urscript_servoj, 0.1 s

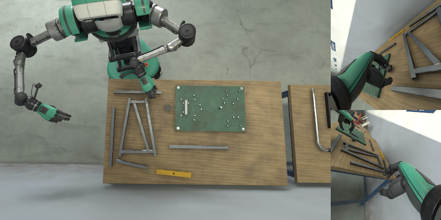R joints 95 80 -69 86 134 -59 -54, 584 -359 166, 27 32 -91, 58 70 42, 40, tips 15 19 124, 24 74 125, 6 74 125, -10 40 66, -21 39 59. L joints 116 47 -98 128 38 -98 89, 543 151 109, 31 25 -92, -91 -20 -36, 36, tips 15 -21 125, 23 -73 126, 6 -72 126, -10 -40 66, -22 -39 60. Torso joints 151. Base. Camera 796 187 1200, -12 3 -99, 20 98 0
servoj([1.6517, 1.3973, -1.1961, 1.5001, 2.3383, -1.0254, -0.9380]) # right
rq_move(149) # right
set_thumb([0.015, 0.019, 0.124]) # right
set_index([0.024, 0.074, 0.125]) # right
set_middle([0.006, 0.074, 0.125]) # right
set_ring([-0.010, 0.040, 0.066]) # right
set_little([-0.021, 0.039, 0.059]) # right
servoj([2.0206, 0.8173, -1.7146, 2.2328, 0.6688, -1.7077, 1.5600]) # left
rq_move(160) # left
set_thumb([0.015, -0.021, 0.125]) # left
set_index([0.023, -0.073, 0.126]) # left
set_middle([0.006, -0.072, 0.126]) # left
set_ring([-0.010, -0.040, 0.066]) # left
set_little([-0.022, -0.039, 0.060]) # left
set_torso([0.151])
set_base([0.000, 0.000, 0.0000])

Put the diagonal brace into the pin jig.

servoj([1.6522, 1.3982, -1.1958, 1.5014, 2.3383, -1.0252, -0.9377]) # right
rq_move(148) # right
set_thumb([0.015, 0.018, 0.124]) # right
set_index([0.024, 0.075, 0.125]) # right
set_middle([0.006, 0.075, 0.125]) # right
set_ring([-0.010, 0.041, 0.065]) # right
set_little([-0.021, 0.039, 0.060]) # right
servoj([2.0279, 0.7661, -1.6951, 2.2459, 0.7377, -1.6893, 1.4470]) # left
rq_move(158) # left
set_index([0.023, -0.072, 0.126]) # left
set_middle([0.006, -0.071, 0.125]) # left
set_little([-0.021, -0.039, 0.060]) # left
set_base([0.000, 0.000, 0.0002])
